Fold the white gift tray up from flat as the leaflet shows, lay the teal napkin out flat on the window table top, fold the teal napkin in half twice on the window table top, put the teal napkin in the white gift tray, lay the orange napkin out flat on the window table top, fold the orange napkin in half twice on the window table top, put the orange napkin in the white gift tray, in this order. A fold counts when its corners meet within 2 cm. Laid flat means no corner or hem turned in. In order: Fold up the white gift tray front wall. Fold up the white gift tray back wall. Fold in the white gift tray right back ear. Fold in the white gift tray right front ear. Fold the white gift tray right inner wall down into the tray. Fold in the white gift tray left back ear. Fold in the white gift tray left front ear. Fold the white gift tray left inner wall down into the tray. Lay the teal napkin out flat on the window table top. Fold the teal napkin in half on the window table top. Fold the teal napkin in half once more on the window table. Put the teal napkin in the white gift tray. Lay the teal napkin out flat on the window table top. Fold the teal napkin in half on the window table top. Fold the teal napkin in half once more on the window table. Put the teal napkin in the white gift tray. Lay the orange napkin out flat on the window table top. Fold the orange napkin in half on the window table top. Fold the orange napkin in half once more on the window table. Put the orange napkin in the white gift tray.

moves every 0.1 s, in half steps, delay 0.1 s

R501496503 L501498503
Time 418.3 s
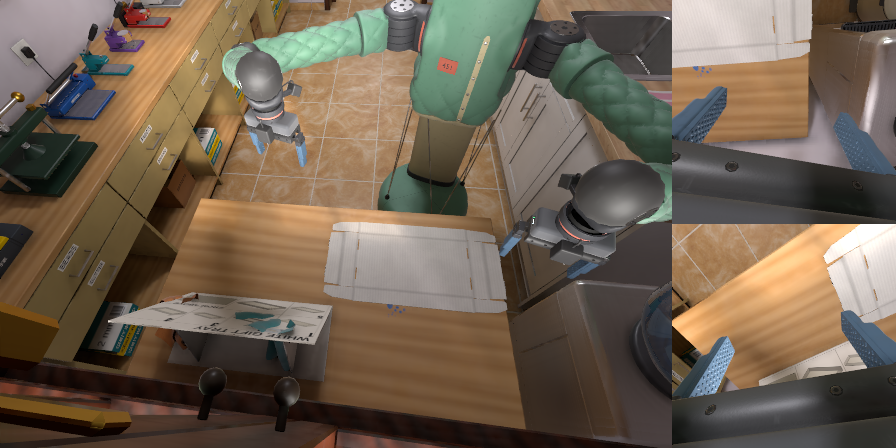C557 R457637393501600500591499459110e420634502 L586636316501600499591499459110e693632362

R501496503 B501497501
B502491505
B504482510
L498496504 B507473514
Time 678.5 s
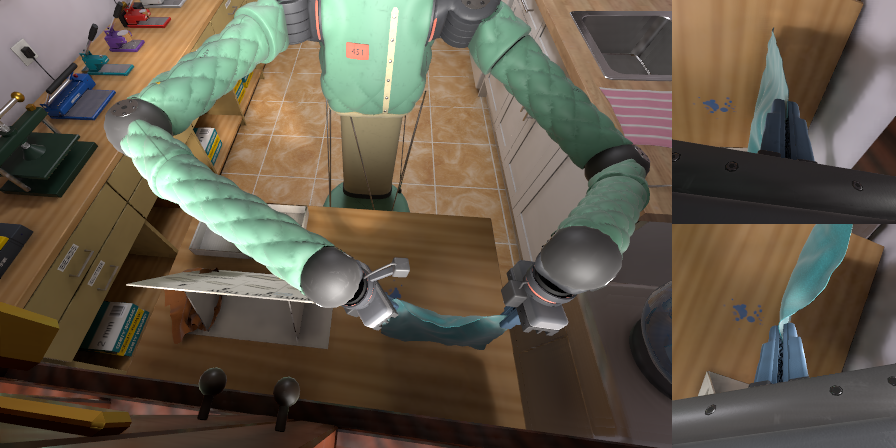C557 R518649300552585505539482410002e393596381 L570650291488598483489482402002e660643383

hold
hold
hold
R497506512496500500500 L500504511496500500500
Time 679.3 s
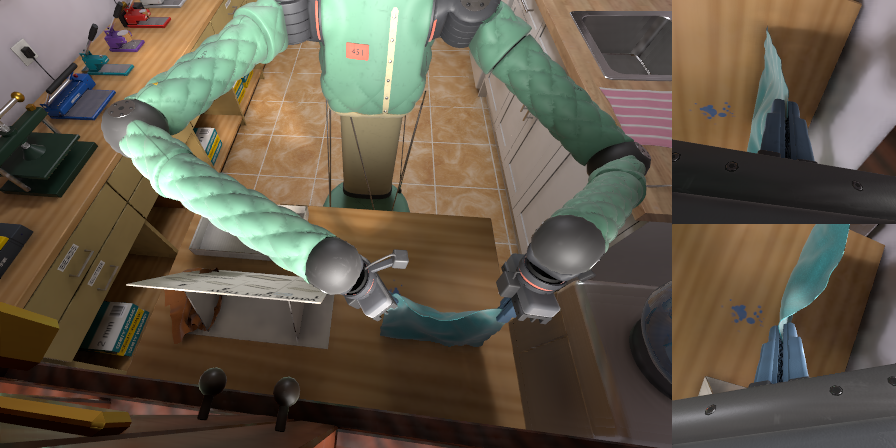C557 R519654305552586499538476411002e391597383 L571654296487596475489473404002e664646388

R505538545485502500500 L504536545480500501500
R502538542485502500500e489510506 L502538542484500502500
R501540541485502500500 L505540541484500502500
R502538542483502500500 L505540541484500502500
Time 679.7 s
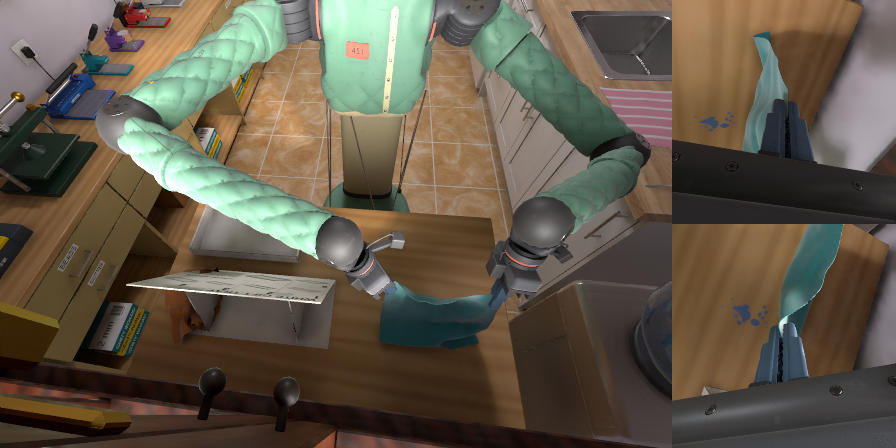C557 R520662314551585488537466414002e385598386 L572663305486591462490461409002e673650399

R501542546483504500500 L505540545484500502500
R501540546485504500500 L505540547484500502500
R503538546485502500500 L503540546484500502500
R503540546487502501500 L501540546484500502500
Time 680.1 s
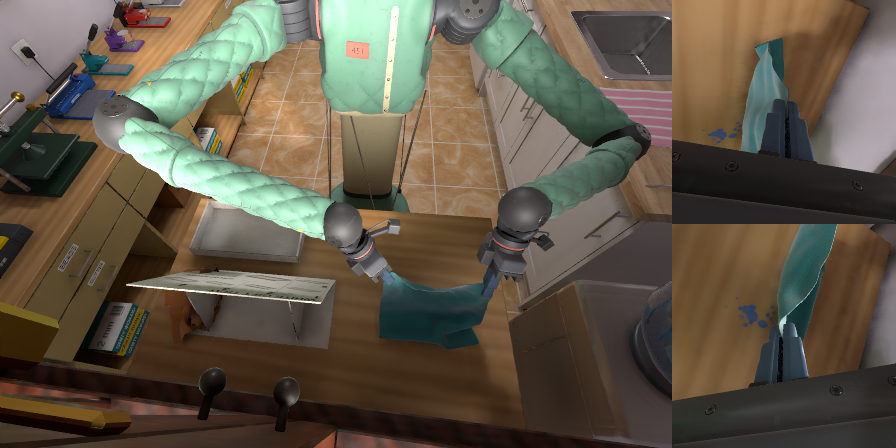C557 R521671324551583477535456417002e381600389 L574672314485586451490450414002e681652410

R503542546487502499500e497524503 L503538546487500501500
R504540545487502499500 L503538546488500502500e520512541
R504538545489502500500 L505538545488500502500
R505536545489502500500 L506538543487500501500
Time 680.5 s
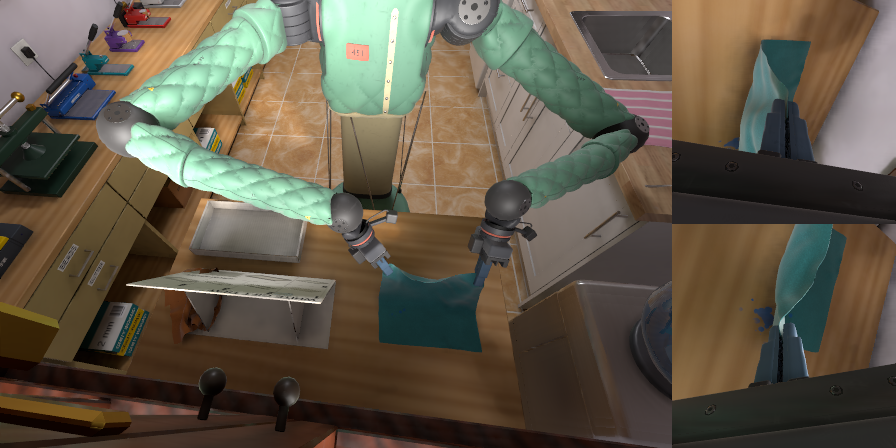C557 R522680333550581469534448421002e379605391 L574681324484581443491442419002e688655420

R505542547489504500500 L504544545488500502500
R505538545487504499500 L502538544488500502500
R504538545489502500500 L504536545488500502500
R504534545492502499500e494584521 L504534545489500500500
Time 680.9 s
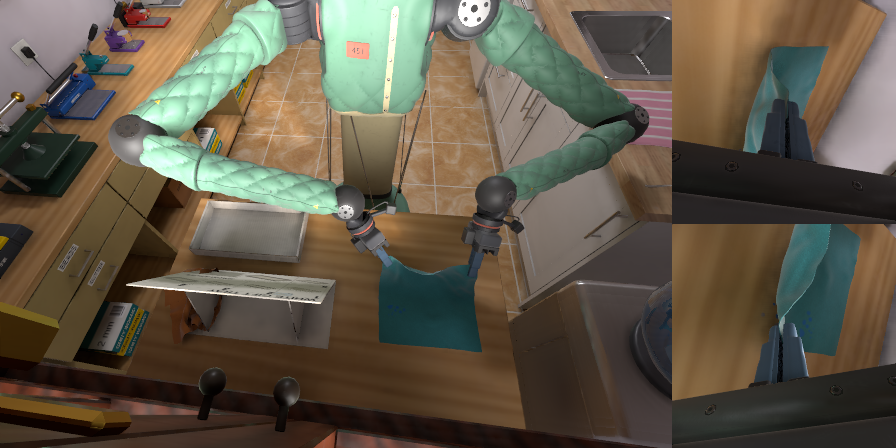C557 R524689342549578461532442425002e378615393 L576690333483575436492435425002e693655431

R505532547492502499500e491610533 L503536546491500501500
R504534549492502499500e493610538 L504534549494500500500
R503532551494502500500e498602538 L506532550494500500500
R504532549494502500500e501606546 L506532550494500500500
